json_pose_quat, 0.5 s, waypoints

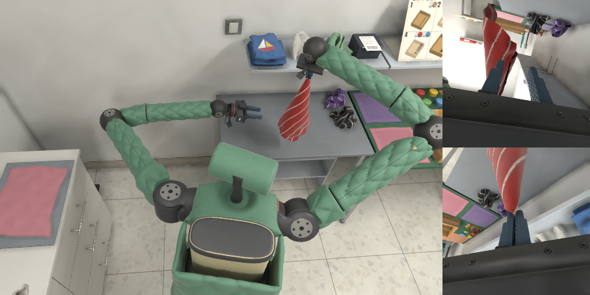R 671 -248 1198, 38 -13 -92, 30 95 -1, 2. L 654 -60 946, 21 -95 -21, 98 22 -1, 40. Base. Camera -488 7 2120, 61 6 -79, 14 -99 3
{"right": {"position": [0.671, -0.248, 1.198], "rotation": [0.202, 0.147, 0.968, -0.036], "gripper": 0.002}, "left": {"position": [0.654, -0.060, 0.946], "rotation": [0.489, 0.485, 0.608, -0.395], "gripper": 0.040}, "base": [0.000, 0.000, 0.000]}

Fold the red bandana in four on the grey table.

{"right": {"position": [0.675, -0.245, 1.198], "rotation": [0.376, 0.163, 0.909, -0.073], "gripper": 0.000}, "left": {"position": [0.655, -0.059, 0.945]}, "base": [0.000, 0.000, 0.001]}
